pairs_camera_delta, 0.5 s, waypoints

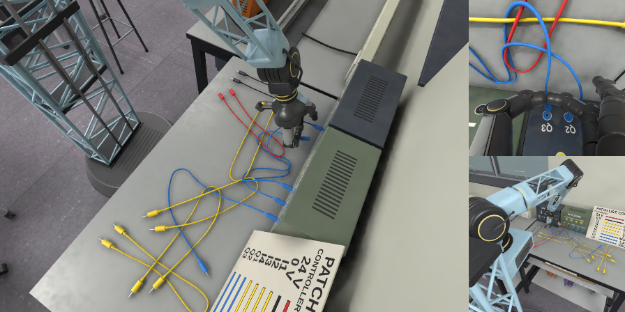R 203 -60 794, 35 57 74, 39 -81 44, 0, tips 0 -11 159, 30 94 177, 0 7 161, -30 95 176. Camera 712, 3 -46 -89

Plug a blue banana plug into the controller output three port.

position x=+1 y=+4 z=+0 grip=+1 thumb thumb_x=+0 thumb_y=+14 thumb_z=-10 index index_x=+0 index_y=+0 index_z=+0 middle middle_x=+0 middle_y=-22 middle_z=-16 ring ring_x=+0 ring_y=-1 ring_z=+1
